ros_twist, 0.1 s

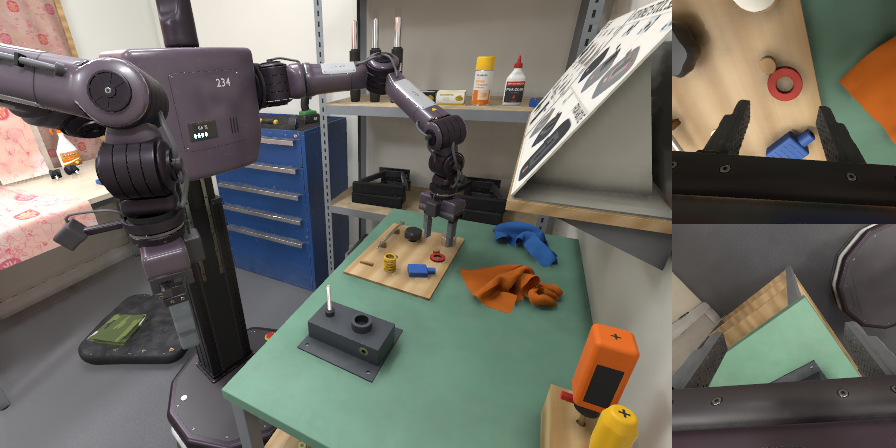R 449 -274 220, 0 0 -100, -95 31 0, 110. L 513 385 80, -1 0 -100, 98 -19 0, 62. Camera 873 -403 534, -61 66 -44, 74 67 -4

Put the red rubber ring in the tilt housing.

right_twist: {linear: {x: 0.000, y: 0.000, z: 0.000}, angular: {x: 0.00, y: 0.00, z: 0.00}}
right_gripper: {position: 0.110}
left_twist: {linear: {x: 0.008, y: 0.022, z: -0.126}, angular: {x: 0.00, y: 0.00, z: 0.00}}
left_gripper: {position: 0.062}
